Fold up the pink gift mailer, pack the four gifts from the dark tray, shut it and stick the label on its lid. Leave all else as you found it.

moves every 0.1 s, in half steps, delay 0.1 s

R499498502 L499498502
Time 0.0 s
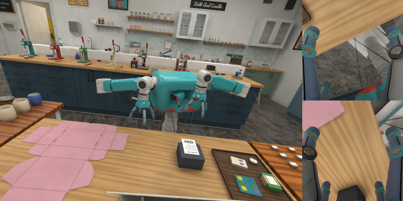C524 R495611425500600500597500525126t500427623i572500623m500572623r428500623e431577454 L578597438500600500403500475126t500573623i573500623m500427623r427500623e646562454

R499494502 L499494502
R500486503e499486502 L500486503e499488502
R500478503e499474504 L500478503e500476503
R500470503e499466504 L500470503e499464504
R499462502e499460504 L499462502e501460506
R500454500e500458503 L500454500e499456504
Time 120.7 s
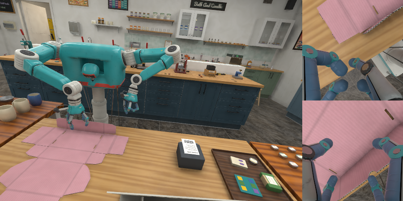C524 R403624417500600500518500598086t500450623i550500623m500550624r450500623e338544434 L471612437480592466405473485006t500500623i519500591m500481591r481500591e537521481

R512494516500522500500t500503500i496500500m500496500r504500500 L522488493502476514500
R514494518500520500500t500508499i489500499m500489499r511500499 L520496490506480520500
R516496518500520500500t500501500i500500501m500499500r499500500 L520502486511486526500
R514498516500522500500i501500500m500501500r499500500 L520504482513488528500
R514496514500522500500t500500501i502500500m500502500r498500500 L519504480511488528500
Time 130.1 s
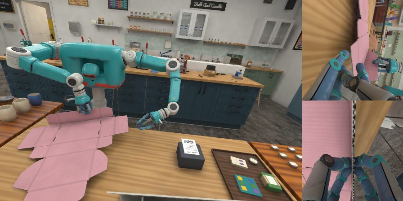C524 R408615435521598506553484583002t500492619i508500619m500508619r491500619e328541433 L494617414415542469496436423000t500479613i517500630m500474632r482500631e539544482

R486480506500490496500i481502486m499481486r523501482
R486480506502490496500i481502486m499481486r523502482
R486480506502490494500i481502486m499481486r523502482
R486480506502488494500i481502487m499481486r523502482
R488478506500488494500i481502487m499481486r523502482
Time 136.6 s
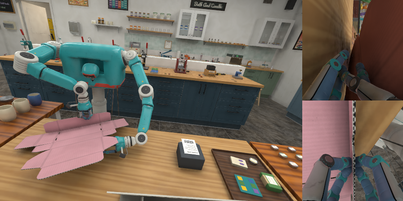C524 R404633442505600502537497593003t500492619i508500619m500508619r491500619e337547435 L445635383404510472513430430000t500479613i517500630m500474632r482500631e498582453

Rt499507496i483504487m497479484r524504479
R500498502500498502500t499507496i483504487m497479484r524504479
Rt499507496i483504487m497479484r524504479
Rt499506496i483504487m497479484r524504479
Rt499506496i483504487m497479484r524504479
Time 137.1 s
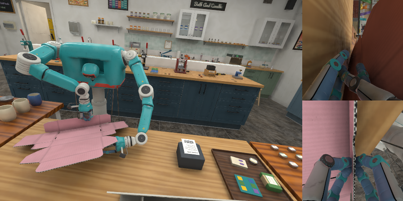C524 R404634442503600501536498593002t500492619i508500619m500508619r491500619e338548435 L445635383404510472513430430000t500479613i517500630m500474632r482500631e498582453

R500498504t500503498i491502494m498489493r514502491
R498498508500500502500t500500501i499500500m500499500r501500500
R496500512498500504500t500498500i501500500m500502500r498500500 Lr501500500
R496500510498500504500t500497500i503500500m500503500r497500500
R496498508498500504500t500500499i500500499m500500499r499500499
R496498508t500499500i501500500m500501500r498500500
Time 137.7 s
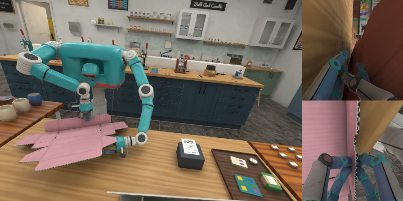C524 R403635444501600500537500593008t500489619i511500619m500511619r489500619e339548435 L445635383404510472513430430000t500479613i517500630m500474632r482500631e498582453

R496498508t500490502i510500502m500510502r490500502
R498496508t500475503i524500503m500524503r476500503
R498496506t500485503i515500503m500515503r487500503 Lr499500500
R498494506t500486502i516500502m500516502r485500502
R498496506t500486501i517500501m500517501r483500501
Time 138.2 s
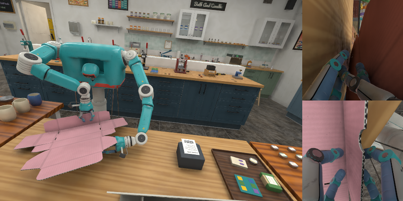C524 R402635446500600500537500593045t500470623i529500623m500528623r471500622e339548435 L445635383404510473513430430000t500479613i517500630m500474632r483500631e498582453

R500496504t500484501i517500501m500518501r483500501
R500488504t500488500i513500500m500513500r487500500
R498474502
R496466502
R496462502
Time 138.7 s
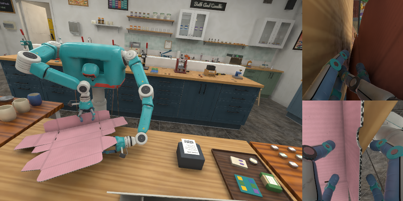C524 R402631446500600500537500593078t500454623i546500623m500546623r454500623e338545435 L445635383404510473513430430000t500479613i517500630m500474632r482500631e498582453

R498460500
R498462502
R500470490t500502500i497500500m500496500r504500500
R505486468t500508499i489500499m500489499r511500499
R507498454t500502500i498500500m500498500r503500500
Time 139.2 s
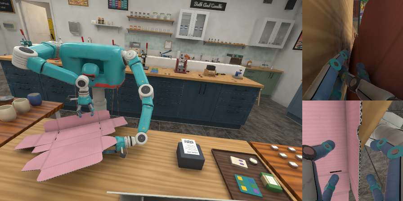C524 R402623443500600500537500593073t500456623i543500623m500543623r457500623e336540434 L445635383404510473513430430000t500479613i517500630m500474632r482500631e498582453

R507500452t500510499i487500498m500487498r513500498
R507500450t500512497i483500496m500482496r517500496
R509502448t500512498r516500497
R509510460t500496501i507500502m500507502r493500502
R506526480m500514503
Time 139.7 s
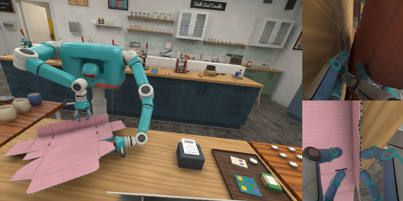C524 R404625430500600500537500593046t500468621i527500620m500528621r473500621e338543434 L445635383404510473513430430000t500479613i517500630m500474632r483500630e498582453

R504538494m500517503
R502542496m500511501
R500532498i502500500m500503500
R500514500m500498500
Rm500496499
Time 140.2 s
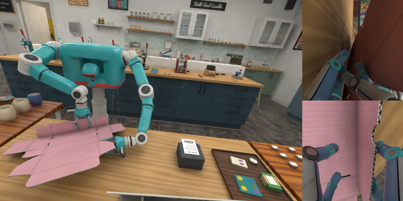C524 R405635428500600500537500593069t500461623i541500624m500543624r461500623e340549435 L445635383404510473513430430000t500479613i517500630m500474632r483500630e498582453

hold
Ri499500499m500497500 Lr498500501
Rm500497500
R500502502
R500510502m500497500 Lr501500500
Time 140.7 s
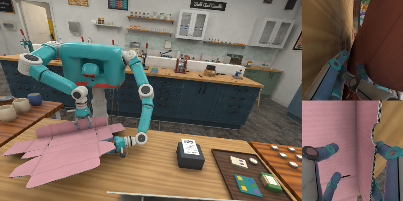C524 R405635428500600500537500593066t500461623i540500623m500540623r461500623e340549435 L445635383404510473513430430000t500479613i517500630m500474632r482500631e498582453

R500516500 Lr503500499
R500516500i500500501 Lr503500499
R500516502
R500514502 Lr496500501
R498514500
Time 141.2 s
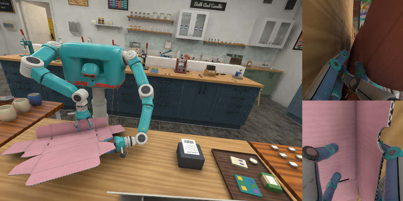C524 R405640428500600500537500593065t500461623i540500623m500539623r461500623e341553436 L445635383404510473513430430000t500479613i517500630m500474632r486500630e498582453

R500516500 Lr495500501
R500516502
R500514504
R498516504m500500499 Lr494500501
R498518504r498500501 Lr493500501
